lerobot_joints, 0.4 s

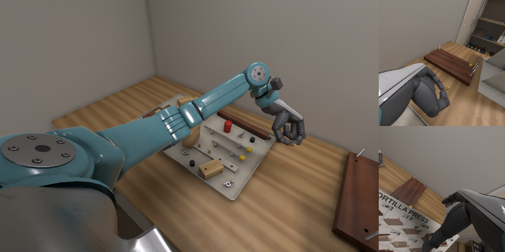R joints 107 56 -44 117 85 -116 54, 420 -278 384, 0 0 -100, 100 0 0, 96, tips 15 -12 123, 21 106 124, 4 106 125. L joints 64 27 -30 69 85 -88 15, 561 142 133, -50 -55 -67, -85 47 24, 0, tips 18 -36 106, 19 -53 108, 7 -45 63. Torso joints 293. Base. Head 50 40. Camera 128 65 497, 49 58 -65, 76 -65 0
{"right_j1.pos": 106.5, "right_j2.pos": 55.8, "right_j3.pos": -44.4, "right_j4.pos": 116.9, "right_j5.pos": 85.0, "right_j6.pos": -115.9, "right_j7.pos": 53.6, "right_grip.pos": 100, "right_thumb_x.pos": 15.1, "right_thumb_y.pos": -11.9, "right_thumb_z.pos": 123.1, "right_index_x.pos": 21.2, "right_index_y.pos": 105.7, "right_index_z.pos": 124.2, "right_middle_x.pos": 4.1, "right_middle_y.pos": 106.2, "right_middle_z.pos": 125.3, "left_j1.pos": 63.5, "left_j2.pos": 26.7, "left_j3.pos": -30.1, "left_j4.pos": 68.6, "left_j5.pos": 84.9, "left_j6.pos": -87.7, "left_j7.pos": 15.3, "left_grip.pos": 0, "left_thumb_x.pos": 17.7, "left_thumb_y.pos": -35.8, "left_thumb_z.pos": 106.0, "left_index_x.pos": 18.9, "left_index_y.pos": -53.2, "left_index_z.pos": 108.1, "left_middle_x.pos": 6.6, "left_middle_y.pos": -44.7, "left_middle_z.pos": 63.1, "t1.pos": 292.6, "forward.pos": 0.0, "left.pos": 0.0, "turn_left.pos": 0.0, "pan.pos": 49.7, "tilt.pos": 40.3}

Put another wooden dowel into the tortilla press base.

{"right_j1.pos": 106.6, "right_j2.pos": 55.8, "right_j3.pos": -44.3, "right_j4.pos": 117.0, "right_j5.pos": 85.1, "right_j6.pos": -115.9, "right_j7.pos": 53.7, "right_grip.pos": 100, "right_thumb_x.pos": 15.0, "right_thumb_y.pos": -11.9, "right_thumb_z.pos": 123.1, "right_index_x.pos": 21.2, "right_index_y.pos": 105.6, "right_index_z.pos": 124.3, "right_middle_x.pos": 4.0, "right_middle_y.pos": 106.1, "right_middle_z.pos": 125.3, "left_j1.pos": 63.5, "left_j2.pos": 26.8, "left_j3.pos": -30.1, "left_j4.pos": 68.7, "left_j5.pos": 84.9, "left_j6.pos": -87.9, "left_j7.pos": 15.3, "left_grip.pos": 0, "left_thumb_x.pos": 18.0, "left_thumb_y.pos": -39.7, "left_thumb_z.pos": 104.4, "left_index_x.pos": 19.7, "left_index_y.pos": -49.5, "left_index_z.pos": 106.0, "left_middle_x.pos": 6.6, "left_middle_y.pos": -44.8, "left_middle_z.pos": 63.1, "t1.pos": 292.6, "forward.pos": -1.7, "left.pos": 35.0, "turn_left.pos": 7.0, "pan.pos": 49.6, "tilt.pos": 40.3}
